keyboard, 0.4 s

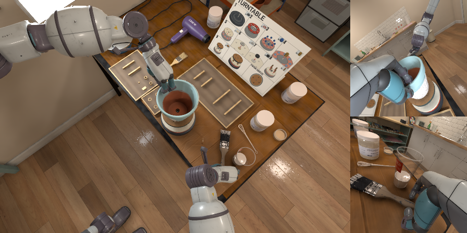R 207 936 75, 4 98 20, 98 0 -19, 16, tips 24 33 133, 26 83 135, 8 54 93. L -54 700 381, 10 99 -10, -69 14 71, 0, tips 22 -48 152, 34 -67 154, 10 -67 154. Base. Camera 1695, -1 94 34, 100 1 0

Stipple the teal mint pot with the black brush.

R> f6 w2 x1
